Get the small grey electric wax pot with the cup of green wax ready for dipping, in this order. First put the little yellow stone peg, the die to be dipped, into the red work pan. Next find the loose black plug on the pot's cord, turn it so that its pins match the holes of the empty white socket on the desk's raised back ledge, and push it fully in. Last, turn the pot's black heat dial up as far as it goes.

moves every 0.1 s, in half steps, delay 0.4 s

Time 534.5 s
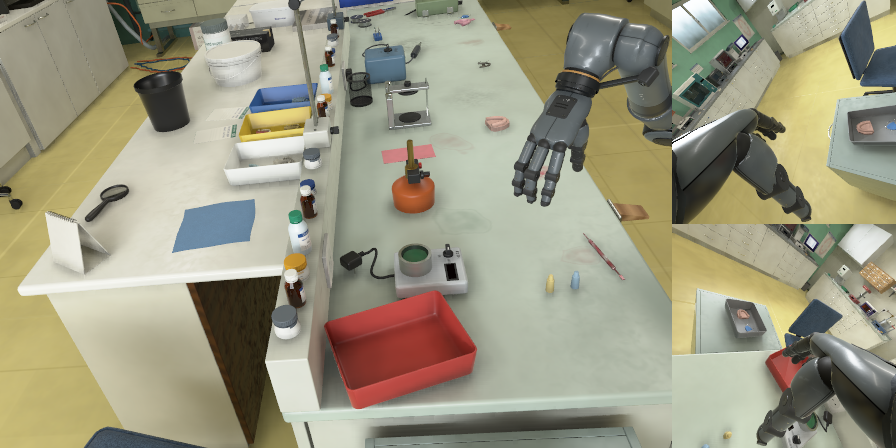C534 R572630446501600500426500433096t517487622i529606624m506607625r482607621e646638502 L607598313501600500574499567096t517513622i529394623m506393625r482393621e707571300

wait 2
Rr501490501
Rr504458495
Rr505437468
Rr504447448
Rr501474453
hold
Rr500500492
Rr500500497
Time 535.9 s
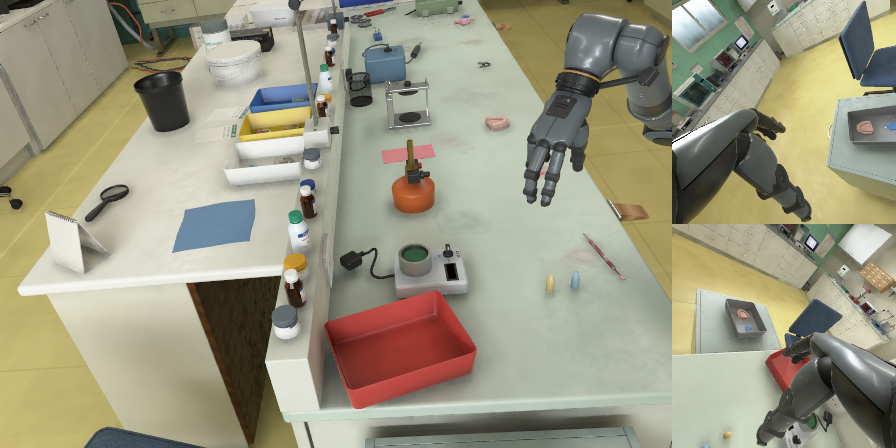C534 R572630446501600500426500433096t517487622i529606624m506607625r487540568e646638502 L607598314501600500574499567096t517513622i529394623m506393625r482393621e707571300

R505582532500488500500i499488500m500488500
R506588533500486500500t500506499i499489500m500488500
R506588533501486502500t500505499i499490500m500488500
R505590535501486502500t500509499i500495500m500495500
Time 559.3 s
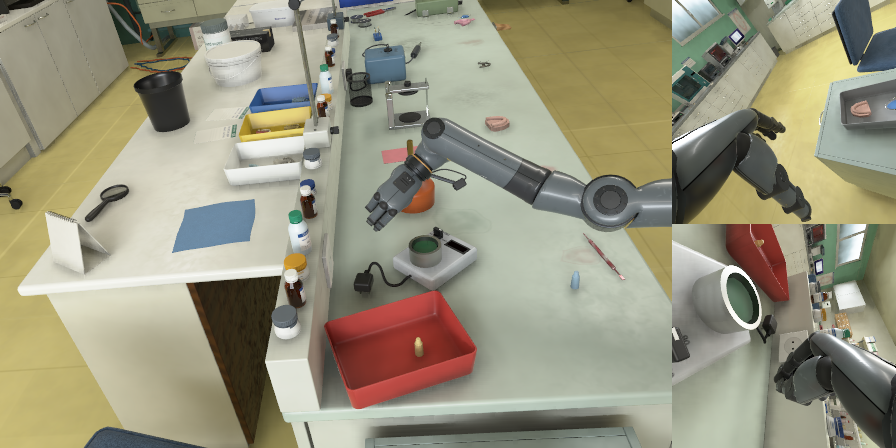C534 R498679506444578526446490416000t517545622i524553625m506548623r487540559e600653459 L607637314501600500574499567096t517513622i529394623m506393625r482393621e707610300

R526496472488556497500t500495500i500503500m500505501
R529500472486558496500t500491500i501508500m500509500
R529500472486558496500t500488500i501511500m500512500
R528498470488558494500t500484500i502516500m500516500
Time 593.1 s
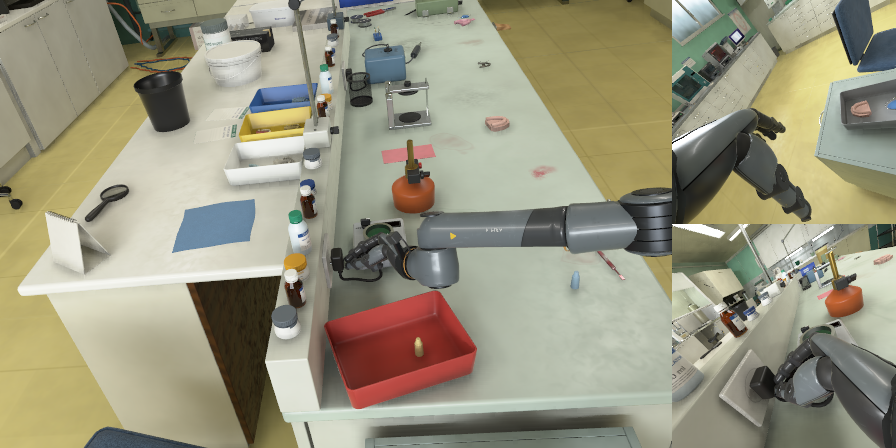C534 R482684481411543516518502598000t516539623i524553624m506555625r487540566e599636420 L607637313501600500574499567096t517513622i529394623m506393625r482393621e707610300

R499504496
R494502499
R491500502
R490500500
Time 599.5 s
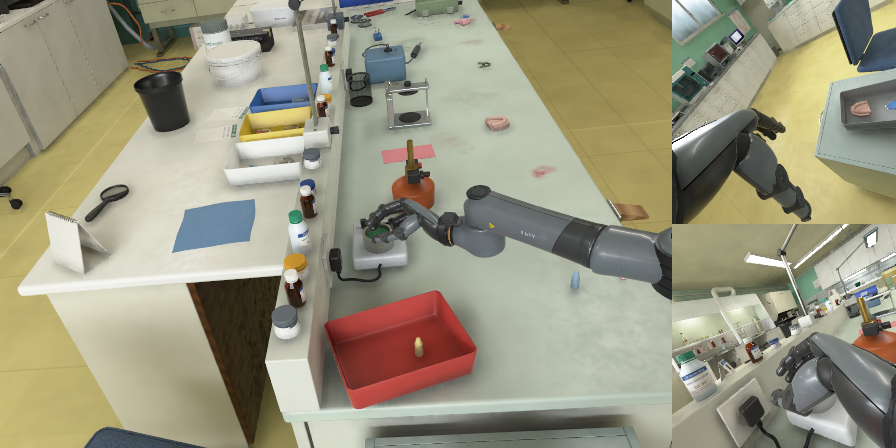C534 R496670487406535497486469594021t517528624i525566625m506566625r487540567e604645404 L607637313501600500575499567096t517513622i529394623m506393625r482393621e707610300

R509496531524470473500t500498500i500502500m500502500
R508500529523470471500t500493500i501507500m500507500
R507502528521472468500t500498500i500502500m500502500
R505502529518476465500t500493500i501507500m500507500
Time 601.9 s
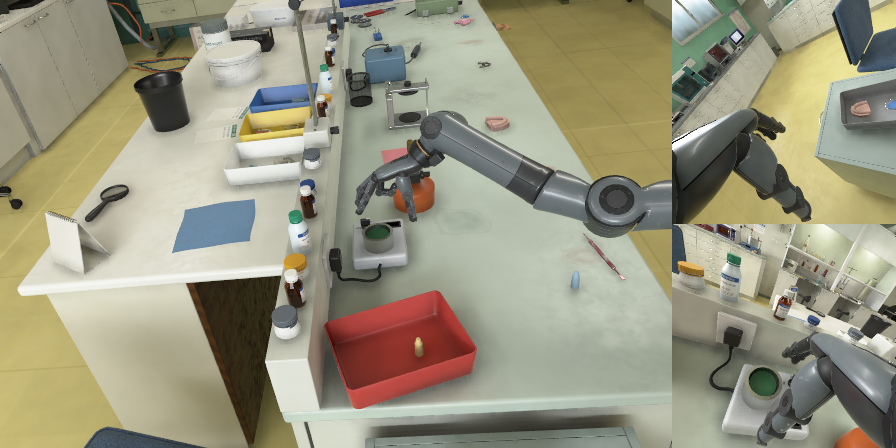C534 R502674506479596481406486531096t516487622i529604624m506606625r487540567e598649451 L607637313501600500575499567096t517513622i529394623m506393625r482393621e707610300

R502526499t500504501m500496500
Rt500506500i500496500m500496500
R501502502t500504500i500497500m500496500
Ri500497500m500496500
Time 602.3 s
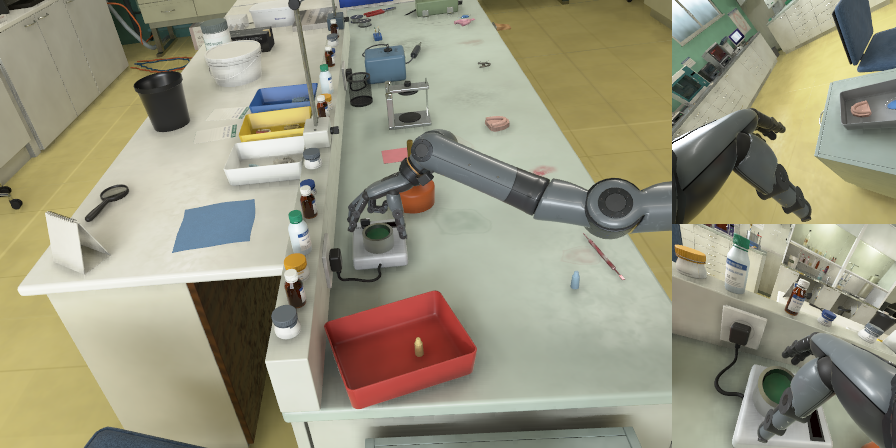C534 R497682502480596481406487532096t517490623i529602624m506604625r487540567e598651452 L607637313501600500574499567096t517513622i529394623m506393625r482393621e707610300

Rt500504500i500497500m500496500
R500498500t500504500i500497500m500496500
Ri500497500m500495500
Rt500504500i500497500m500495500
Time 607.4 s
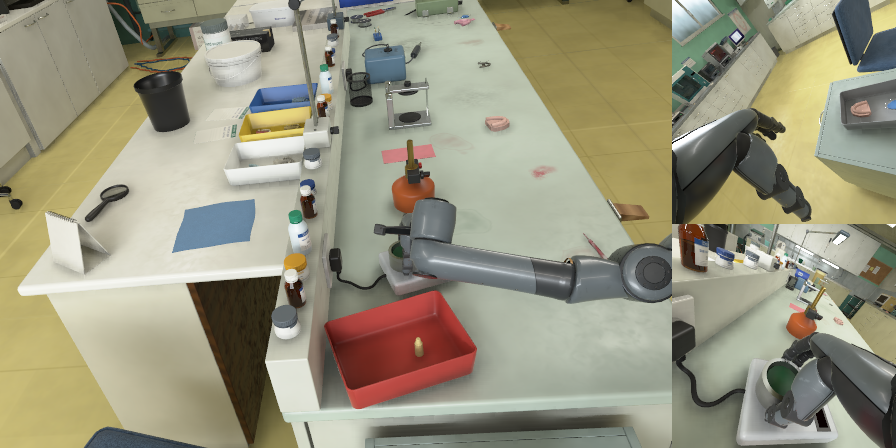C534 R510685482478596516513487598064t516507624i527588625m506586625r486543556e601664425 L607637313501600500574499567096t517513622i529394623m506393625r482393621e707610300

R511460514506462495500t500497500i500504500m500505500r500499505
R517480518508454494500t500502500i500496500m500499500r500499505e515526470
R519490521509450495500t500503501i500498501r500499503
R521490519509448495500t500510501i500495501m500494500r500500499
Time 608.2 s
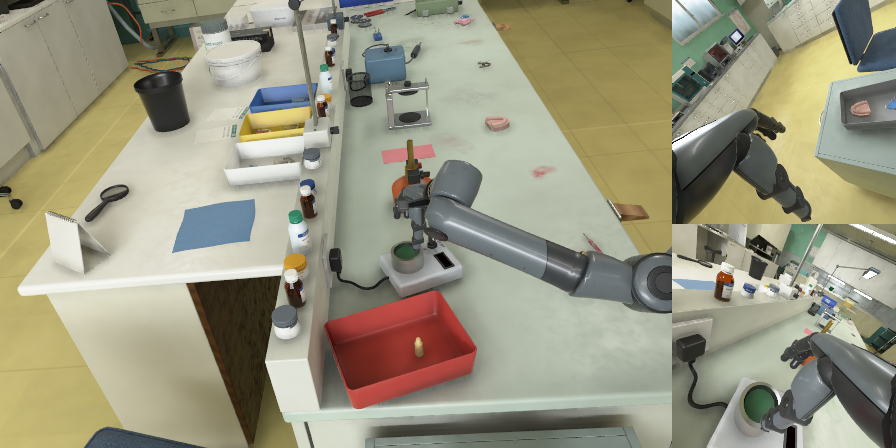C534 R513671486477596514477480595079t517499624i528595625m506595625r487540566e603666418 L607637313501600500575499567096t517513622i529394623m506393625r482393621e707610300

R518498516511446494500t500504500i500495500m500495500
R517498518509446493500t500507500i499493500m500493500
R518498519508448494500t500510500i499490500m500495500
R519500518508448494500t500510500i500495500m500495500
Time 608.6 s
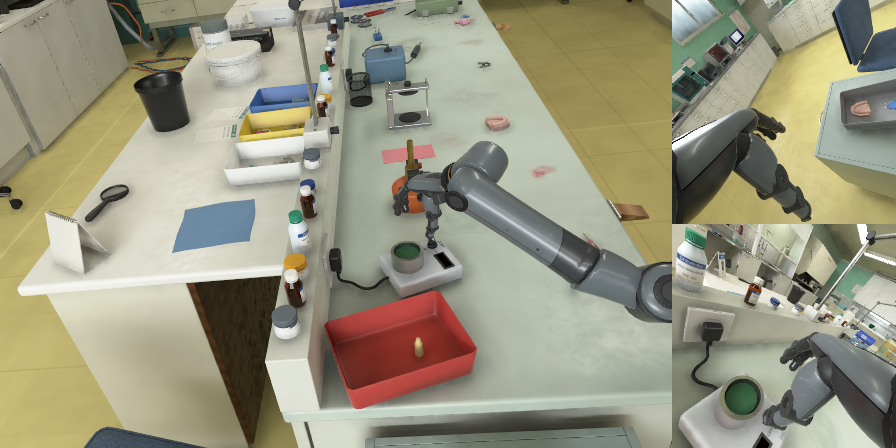C534 R517669490477597512441476577069t517504624i527589625m506589625r487540567e605668416 L607637313501600500575499567096t517513622i529394623m506393625r482393621e707610300

R519500518509446493500t500509500i500495500m500495500
R518504519508446494500t500503500i500495500m500494500
R517506518508448494500t500503500m500494500e487480541
R517508518508452494500t500503500i500495500m500494500
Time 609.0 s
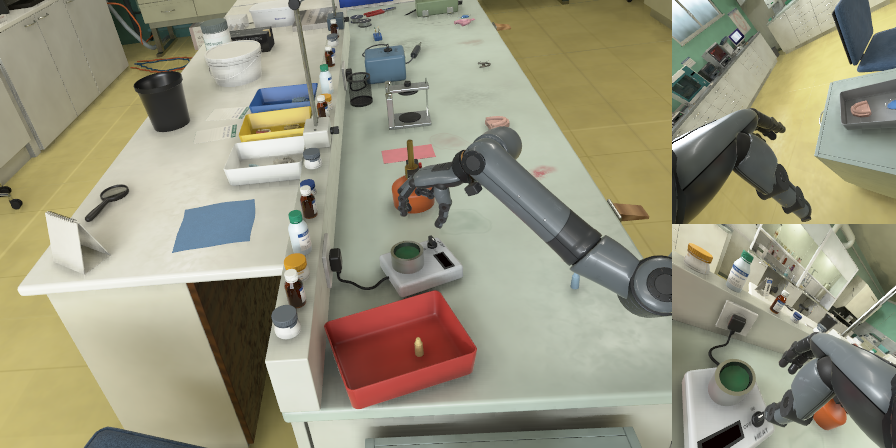C534 R521669494477597510415475546055t517510624i527581625m506582625r487540567e603667419 L607637313501600500574499567096t517513622i529394623m506393625r482393621e707610300

R514506514506458495500t500504500
R513506513506464495500t500503499m500498499r500500499
R509504508505474496500t501511498i500494499m500494498r500500497
R507502505502482499500t500501500i500499500m500499500r500500499
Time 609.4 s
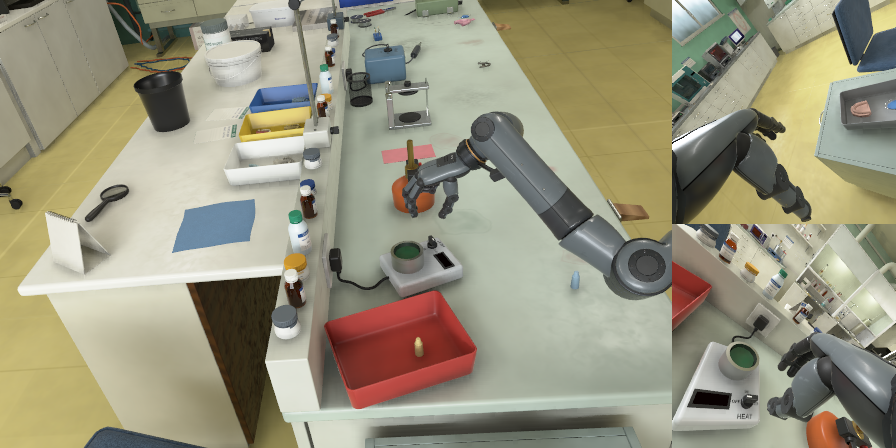C534 R525670498479597509403478506041t517518624i526575625m506576625r487540567e600664428 L607637313501600500575499567096t517513622i529394623m506393625r482393621e707610300

Rt500506499i500497499m500497499r500500499
R501500502500498500500t499497501i500502501m500502501r500500502
Ri500501500
hold
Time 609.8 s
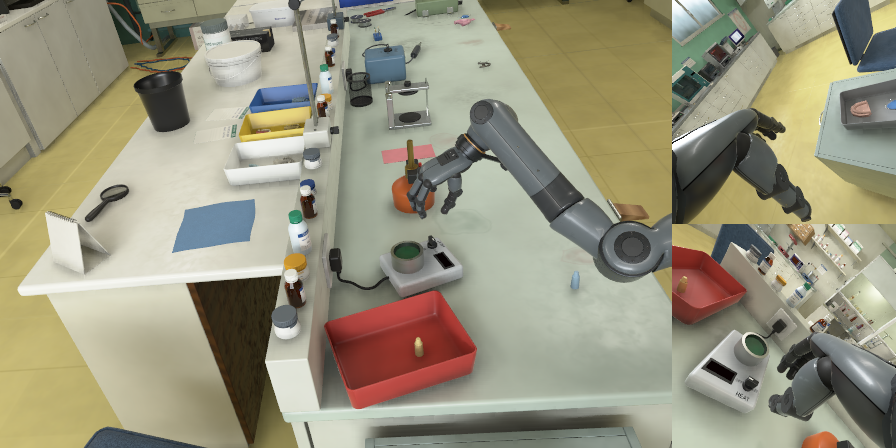C534 R528671501481598508404483479032t517523623i526571625m506571624r487540566e599661436 L607637314501600500575499567096t517513622i529394623m506393625r482393621e707610300

R502502499t500500501i500499500
R497512490503498500500t500501500m500499500
R491524482503494500500t500503500i500498500m500497500
R487536474503492500500t500505499m500498500
R486542473503490500500t501508498i500497499m500497499r500500498
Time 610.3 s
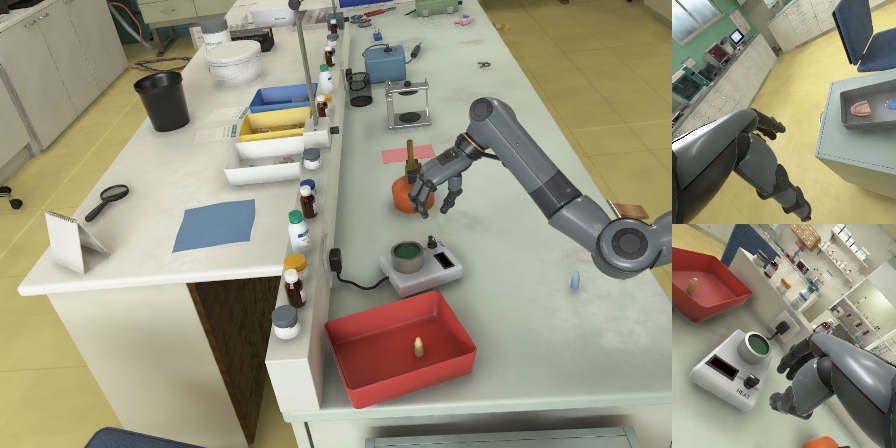C534 R528672501481598507405483475030t517524624i526570625m506571625r487540567e599661437 L607637313501600500574499567096t517513622i529394623m506393625r482393621e707610300

R490538478t500501500i500499500m500499500r500500499
R496532488501496502500t500504499i500498499m500498499
R499528496t500498501i500500501m500499501r500500501
R502524499500500500500t500503500i500497500m500496500
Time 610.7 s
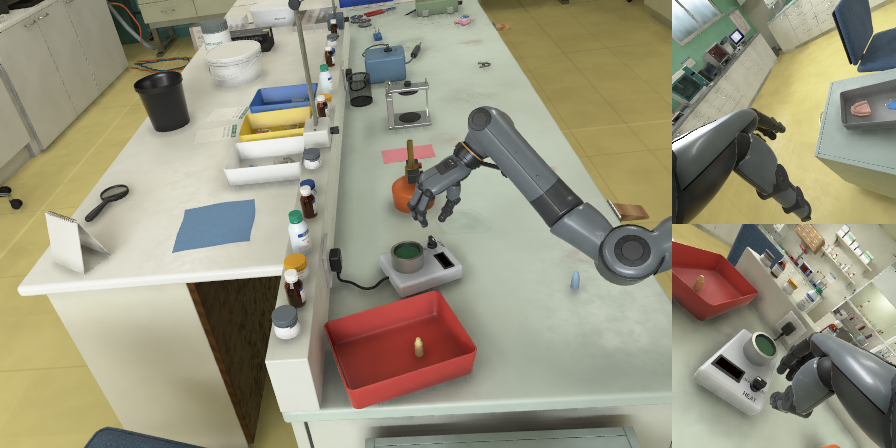C534 R526676497480598508406483471026t517526624i526569625m506569625r487540567e600664435 L607637313501600500574499567096t517513622i529394623m506393625r482393621e707610300

R500516500
Rt500499500i500495500m500495500
R500502500i500496500m500495500
Ri500496500
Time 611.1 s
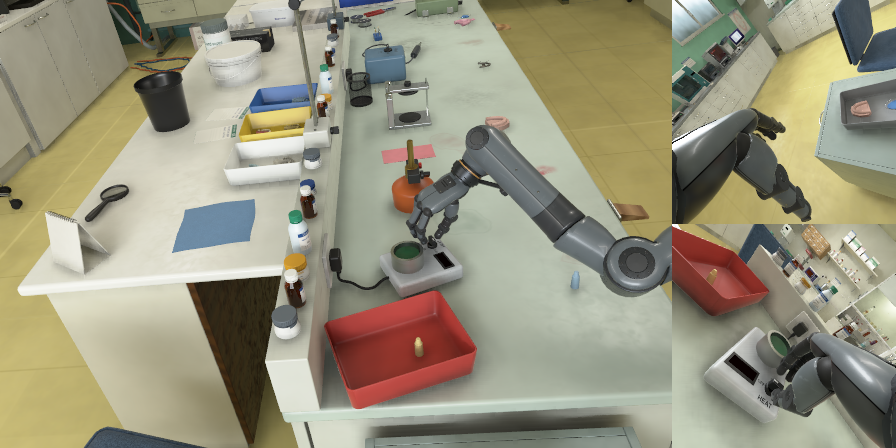C534 R525684494479597509407483467020t517530623i525567624m506567624r487540566e601668432 L607637313501600500574499567096t517513622i529394623m506393625r482393621e707610300

Ri500495500m500495500
Rm500495500
Ri500501500m500495500
Ri500499500m500499500
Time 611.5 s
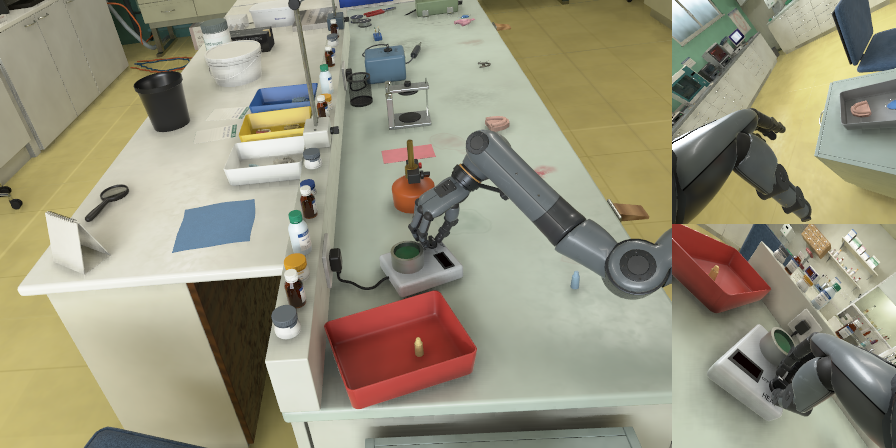C534 R525686494479597509407483468017t517530623i525564625m506563624r487540567e602669432 L607637313501600500575499567096t517513622i529394623m506393625r482393621e707610300

Rt501508498i500495498m500498498r500500499
Rt501509498m500497498r500500497
Rt501510498i500495499m500496498
Rt501507499i500497500r500500497
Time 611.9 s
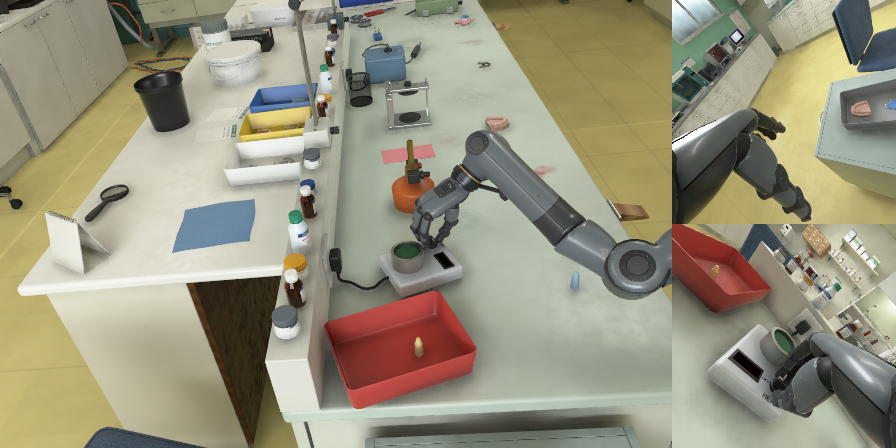C534 R525686494479597509407483468014t517528623i525560625m506557625r487540567e602669432 L607637313501600500574499567096t517513622i529394623m506393625r482393621e707610300

Rt501508498i500497499r500500497
R498502501t501509498i500495499m500494498r500500497
Rt501510497i500494498m500493497
Rr500501498
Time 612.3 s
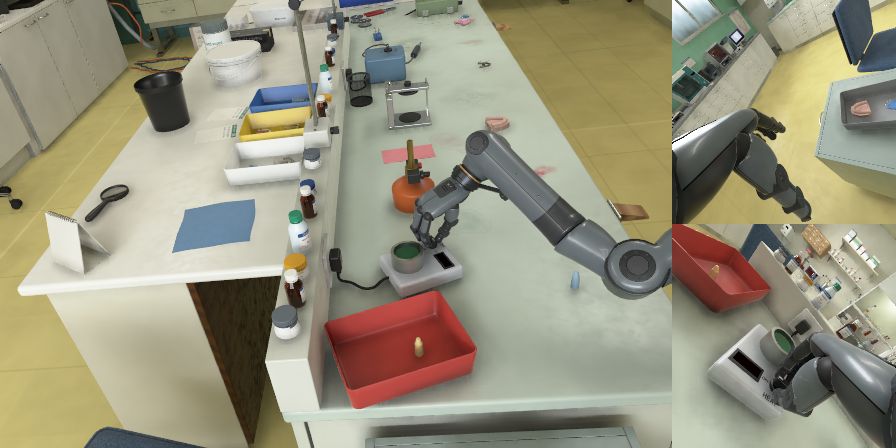C534 R525686494479597509407483468010t517531623i525558624m506557624r487540564e602669432 L607637313501600500574499567096t517513622i529394623m506393625r482393621e707610300

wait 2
R500502500498508501500t502510497i500494498
R500504500497518500500t502511497m500493497e501498482
R500504500493528498500i499493498
R500504500492538499500t502509498m500493497r500500499
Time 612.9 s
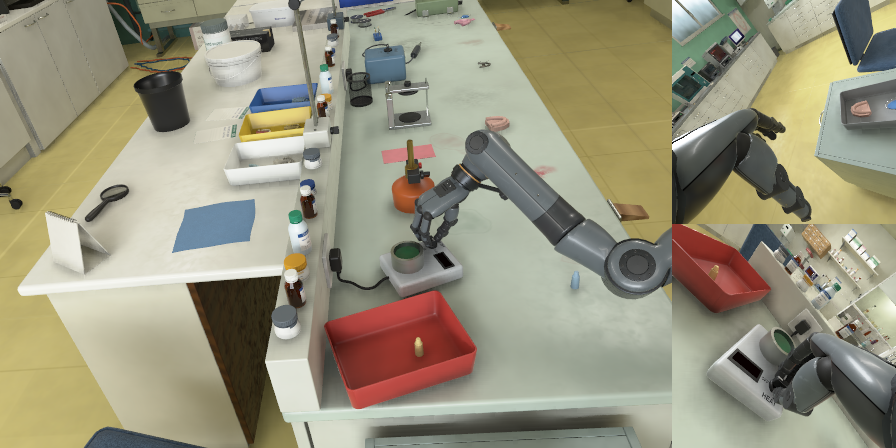C534 R525686494479597509407483468008t516532623i524557624m506556625r487541560e602669432 L607637313501600500574499567096t517513622i529394623m506393625r482393621e707610300

R498506501489548499500t502510497i499492497m500492496
R497506500488556497500t502512497i499491497m500492496r500501499
R499508498486562498500t502513496m500491496r500501499
R497508500486564501500t503514495i499491496r500501499
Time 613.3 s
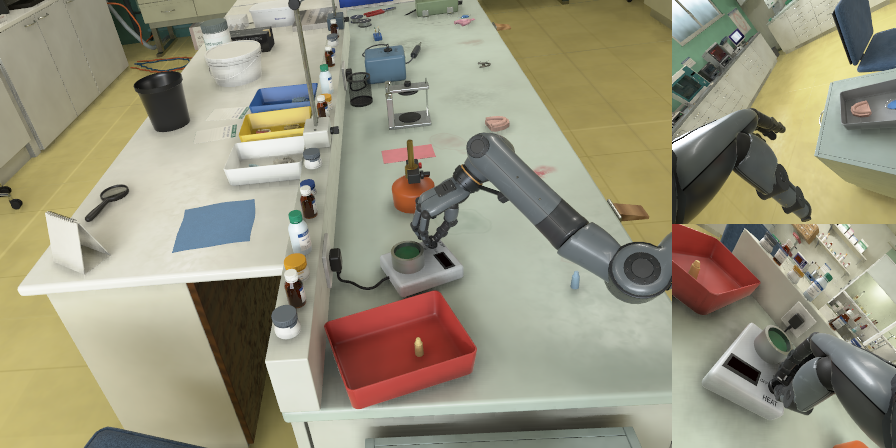C534 R525686494481598508403483483003t516536622i524556624m506555624r487541560e602669429 L607637313501600500574499567096t517513622i529394623m506393625r482393621e707610300

R497508500486562501500t503515495i499490496r500500499
R497508500487562503500
R497508500488562504500t504515495i499489496m500496498r500500499
R497508500488562504500
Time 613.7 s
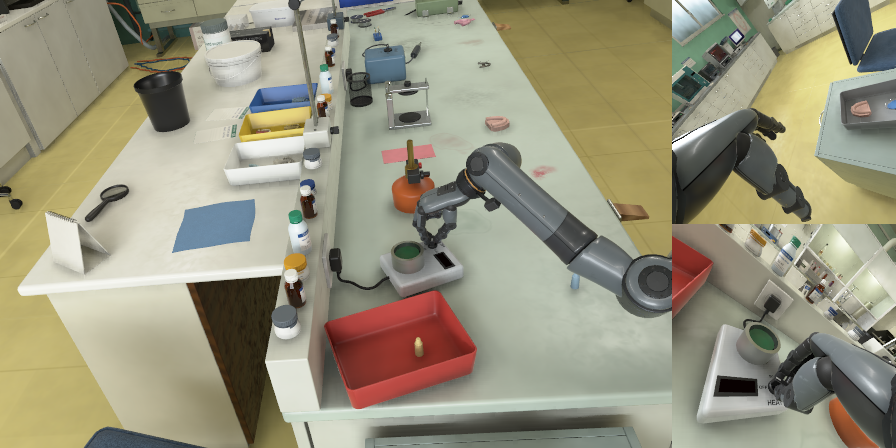C534 R525685495484599507404483521002t516536622i524556625m506554624r487542559e604670422 L607637313501600500575499567096t517513622i529394623m506393625r482393621e707610300

R497508500488564504500
R497508500488564507500
R497510500489564509500m500498499r500501499
R499510498490562510500
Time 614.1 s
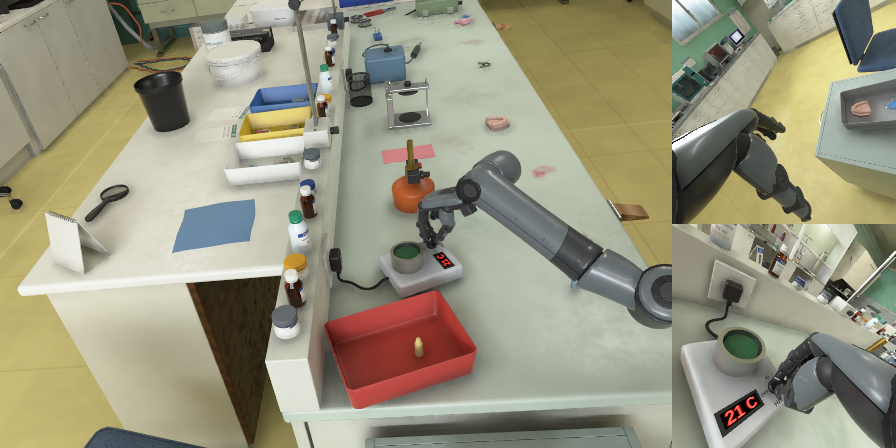C534 R525685495484599504424485564000t515538622i524556625m506550623r487542558e606670416 L607637313501600500574499567096t517513622i529394623m506393625r482393621e707610300

R499508498493562511500
R497508500494564512500
R497508500496564514500e495494509
R499508498498562514500t505517494i499487495m500497499e492490512
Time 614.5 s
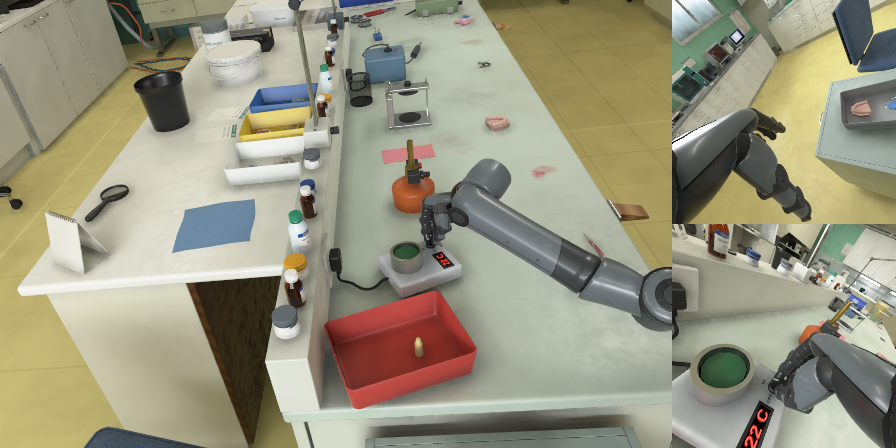C534 R526685494479598503468490594000t515538622i524556625m506550623r486543557e606671415 L607637313501600500574499567096t517513622i529394623m506393625r482393621e707610300

R498508497500560513500
R498508497502558512500
R497508500503550510500
R497506500505540509500
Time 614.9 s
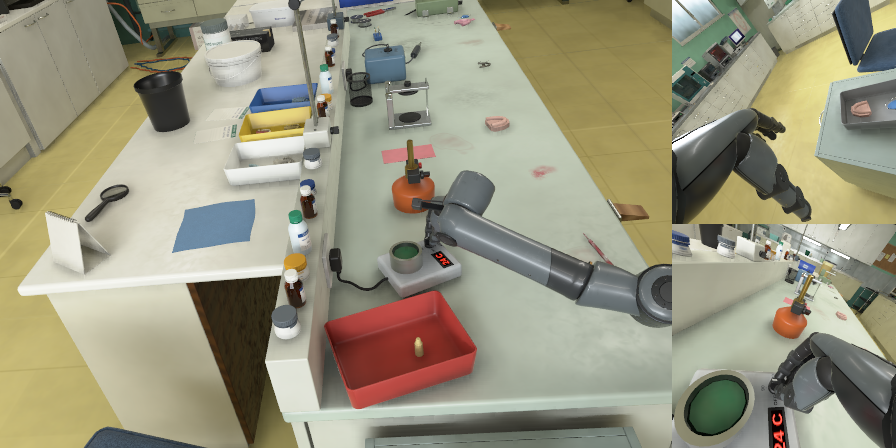C534 R525685494473596509509493599000t516538622i524556625m506550622r486543556e605670416 L607637313501600500574499567096t517513622i529394623m506393625r482393621e707610300

R497506500502530506500i499485494m500498500
R498506501501520504500
R500506503500510503500
Rm500500501
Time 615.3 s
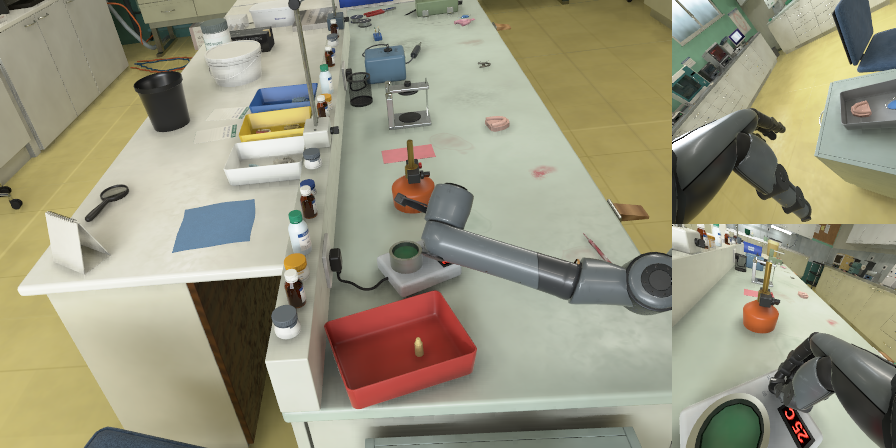C534 R525685494471593523552495585000t517538622i524556625m506549622r486543556e603667421 L607637313501600500575499567096t517513622i529394623m506393625r482393621e707610300

hold
hold
R498504501t501509497i499492497
Rt499500500i500499500m500500499
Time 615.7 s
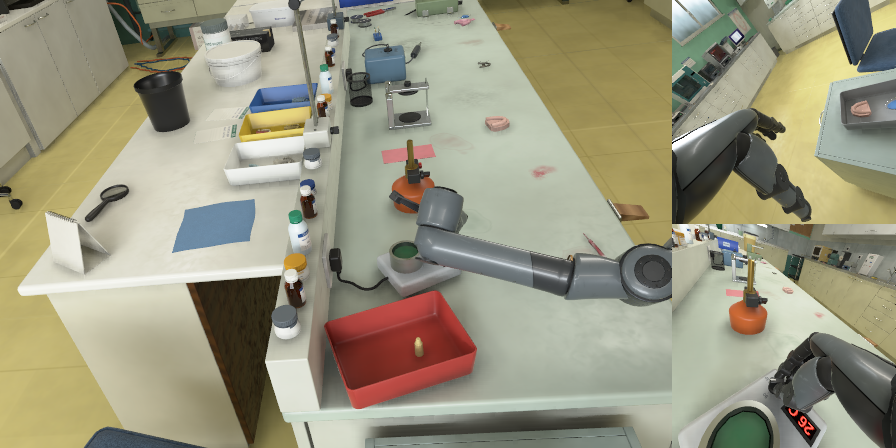C534 R525686494472592527562496578000t517538622i524556625m506549623r486543556e601665424 L607637313501600500575499567096t517513622i529394623m506393625r482393621e707610300

Rt500499500i500501500m500501500
R500500503t500498500i500502500m500502500
R500482503500498500500t500498500i500502500m500503501
R498464501500494500500t500501500i500500499m500501501
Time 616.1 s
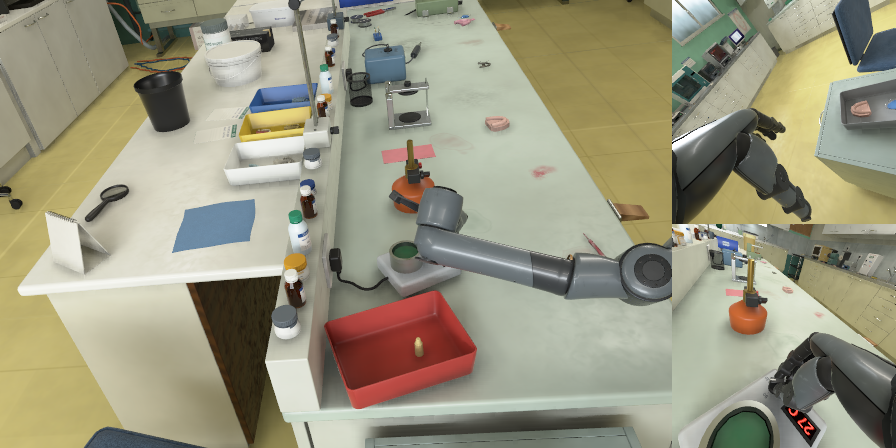C534 R525686494472592527562496578000t517538622i524556625m506549623r486543556e601665424 L607637313501600500575499567096t517513622i529394623m506393625r482393621e707610300

R500468503498480497500t500495500i501506499m500508500r500499502
R500484503498464494500t500497500i500503499m500510500r500498504
R501496504497450490500t500490501i501508500m500515501r500498506e512514470 L498500501
R498498504497442487500t500490501i501508500m500513501r500498506 L498500501
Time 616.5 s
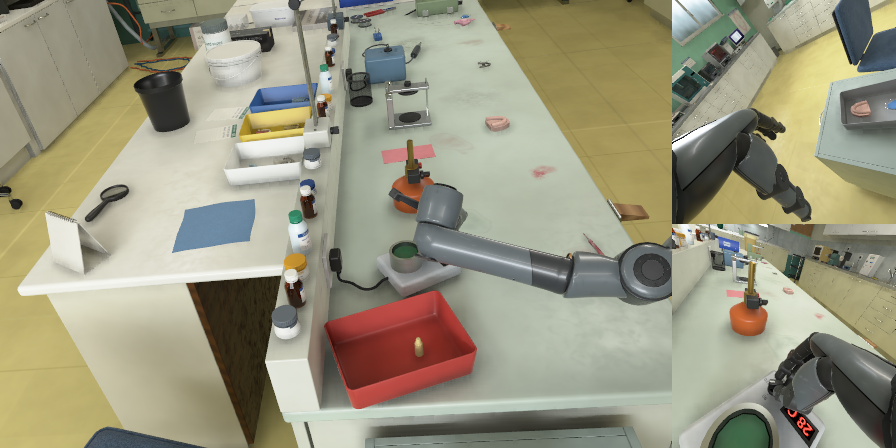C534 R525683494472592527561496579003t516535622i525559625m506551623r486543556e601664424 L607637313501600500575499567096t517513622i529394623m506393625r482393621e707610300

R498496504500434487500t500492501m500509501r500499505
R501498504502426486500t500497500r500499504
R501498504506424485500t500499500r500500503
R497498502509426485500
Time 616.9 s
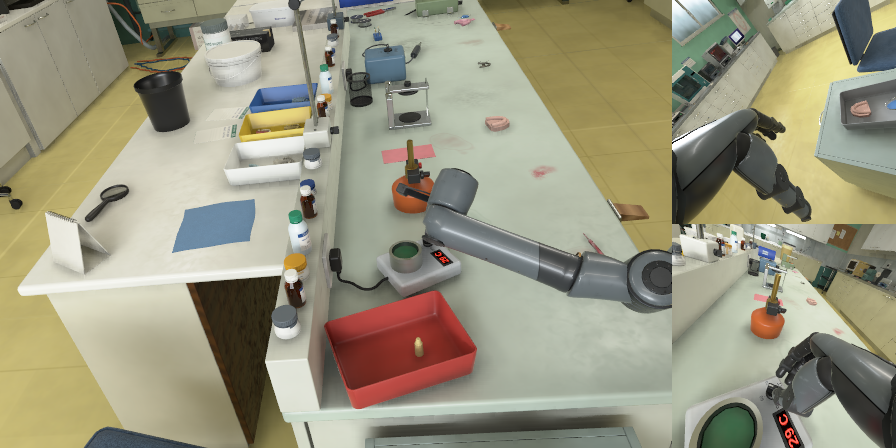C534 R525680494471594518540495592014t516531623i525563624m506561623r487541560e602665420 L607637314501600500574499567096t517513622i529394623m506393625r482393621e707610300

R497500502510426487500e500488490
R498500501511424488500
R497498500514424492500
R498498501517424492500 L502500499
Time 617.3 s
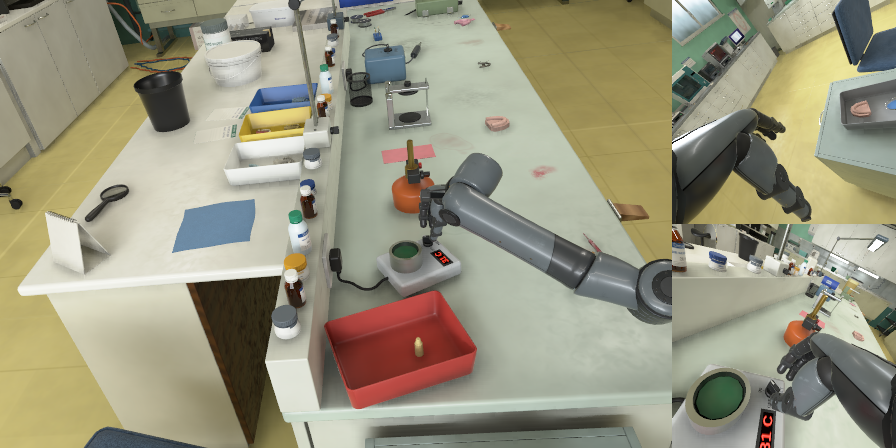C534 R525679495477597504480491598029t516524623i526570624m506569624r487540566e605667415 L607637314501600500574499567096t517513622i529394623m506393625r482393621e707610300

R500498500516424495500
R500500500516424498500
R500500500516424498500
R501498502517424499500
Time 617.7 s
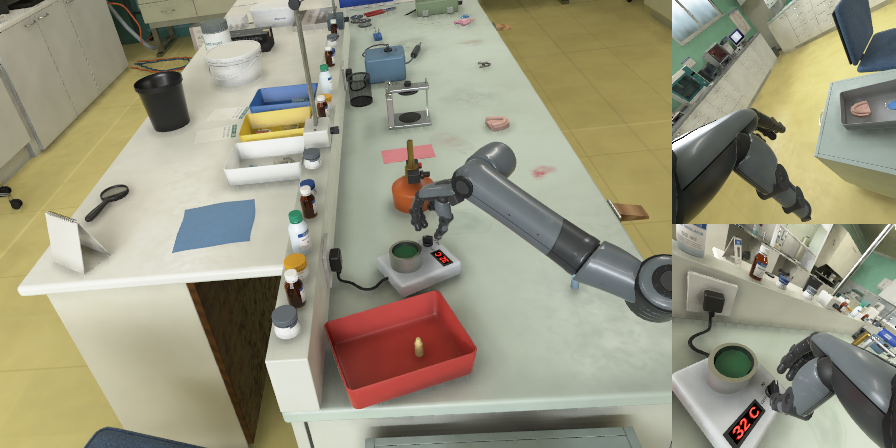C534 R524679495484599503430486570029t516524623i526570624m506570624r487540566e604664415 L607637314501600500574499567096t517513622i529394623m506393625r482393621e707610300

R501498502516424500500e485482548
R501500502515424503500
R500498500515424506500
R503498500513426507500
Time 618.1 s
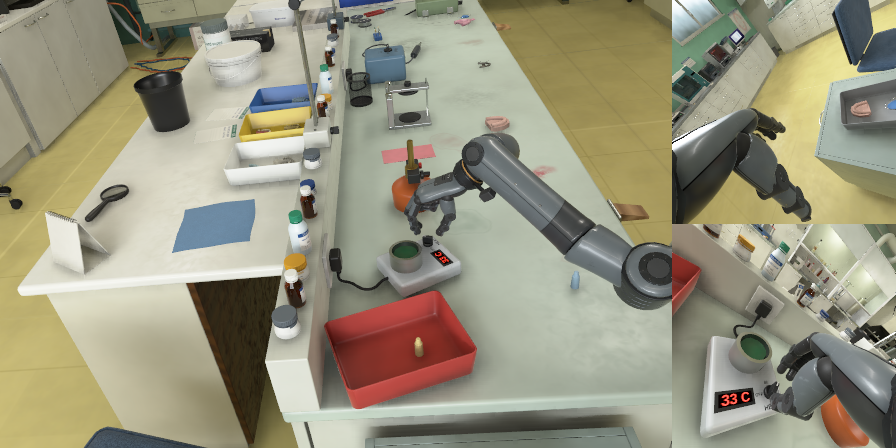C534 R524679495484598508403483519029t516524623i526570624m506570624r487540566e602663420 L607637313501600500575499567096t517513622i529394623m506393625r482393621e707610300

R504500502511432507500
R502500503511440507500
R502500503508450507500e499482550 L500500500
R503500500505458506500
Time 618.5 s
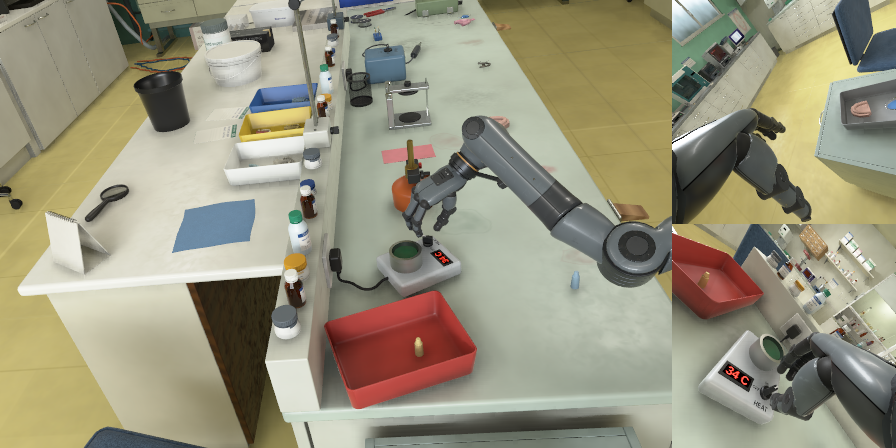C534 R524679496476597509410482461029t516524623i526570624m506570624r487540566e599660431 L607637313501600500575499567096t517513622i529394623m506393625r482393621e707610300

R503500500504470505500
R501500502502482503500
R501500502501492502500
R500500500500498500500
